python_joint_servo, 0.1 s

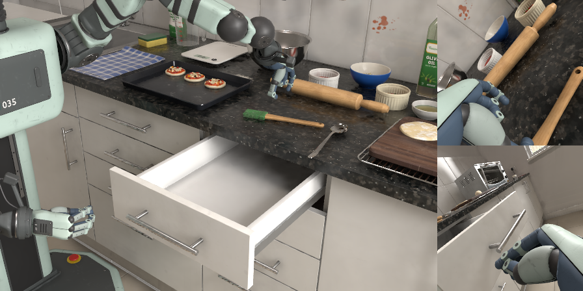R joints 77 55 42 125 -45 8 -44, 395 -48 780, 0 98 -21, 100 0 0, 0, tips 11 42 101, 17 37 103, 3 42 105, -10 42 102. L joints 133 7 -11 73 47 -42 42, 547 460 929, 0 0 -100, 3 -100 0, 35, tips 13 -6 96, 13 -72 96, 5 -37 62, -9 -34 55. Torso joints 598. Camera 1155 -564 1391, -55 70 -46, 78 62 0
right.servo_j([1.342, 0.963, 0.726, 2.186, -0.787, 0.146, -0.761])
right.gripper.move(0.000)
right.move_thumb(0.011, 0.042, 0.101)
right.move_index(0.017, 0.037, 0.103)
right.move_middle(0.003, 0.042, 0.105)
right.move_ring(-0.010, 0.042, 0.102)
left.servo_j([2.330, 0.116, -0.187, 1.266, 0.826, -0.732, 0.732])
left.gripper.move(0.035)
left.move_thumb(0.013, -0.006, 0.096)
left.move_index(0.013, -0.072, 0.096)
left.move_middle(0.005, -0.037, 0.062)
left.move_ring(-0.009, -0.034, 0.055)
torso.move(0.598)

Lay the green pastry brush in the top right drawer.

right.move_thumb(0.018, 0.071, 0.081)
right.move_index(0.016, 0.020, 0.093)
right.move_middle(0.004, 0.031, 0.098)
left.servo_j([2.301, 0.107, -0.174, 1.260, 0.866, -0.759, 0.791])
left.gripper.move(0.022)
left.move_thumb(0.013, -0.016, 0.091)
left.move_index(0.013, -0.063, 0.092)
